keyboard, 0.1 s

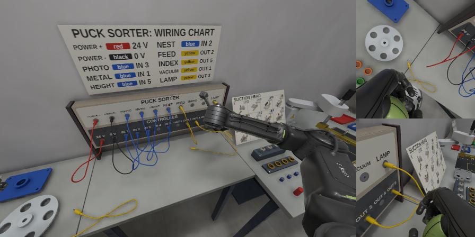R 166 394 487, -23 85 48, 90 0 43, 15, tips 17 26 106, 17 68 108, 7 44 74, -10 41 66, -21 39 60. L -379 280 137, 85 49 21, 53 -82 -23, 14, tips 17 -26 107, 17 -67 107, 6 -44 74, -10 -40 66, -21 -39 60. Base. Head -17 36. Camera 609, 0 59 81, 100 0 0

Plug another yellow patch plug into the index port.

R> r3 s26 q3 x1 L> x1
